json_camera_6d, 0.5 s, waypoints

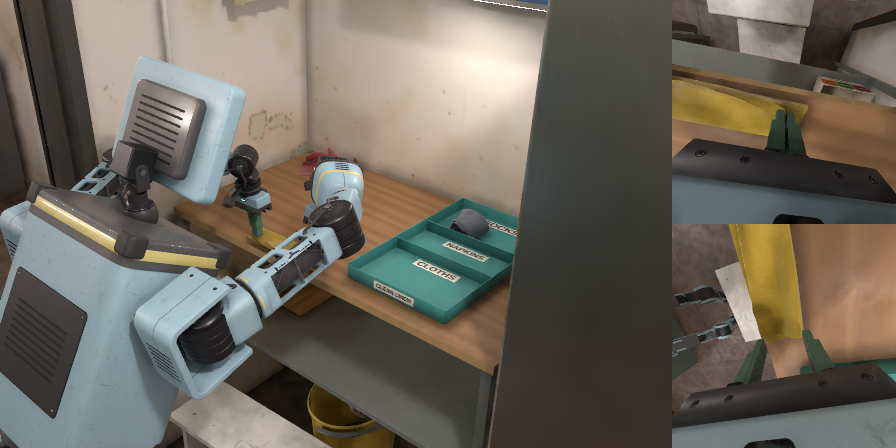R -38 56 1815, -14 88 46, 66 -26 70, 50. L -211 20 1941, 13 87 48, -69 -27 67, 2. Base. Camera 969, 0 -88 -47
{"right": {"position": [-0.038, 0.056, 1.815], "rotation": [-0.736, -0.403, 0.544, 0.663, -0.262, 0.702], "gripper": 0.050}, "left": {"position": [-0.211, 0.020, 1.941], "rotation": [-0.708, 0.419, -0.568, -0.695, -0.269, 0.667], "gripper": 0.002}, "base": [0.000, 0.000, 0.000]}

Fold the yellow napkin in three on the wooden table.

{"right": {"position": [-0.037, 0.056, 1.815], "rotation": [-0.736, -0.403, 0.544, 0.663, -0.262, 0.702], "gripper": 0.050}, "left": {"position": [-0.222, 0.021, 1.946], "rotation": [-0.704, 0.422, -0.571, -0.692, -0.227, 0.686], "gripper": 0.001}, "base": [0.000, 0.000, 0.000]}
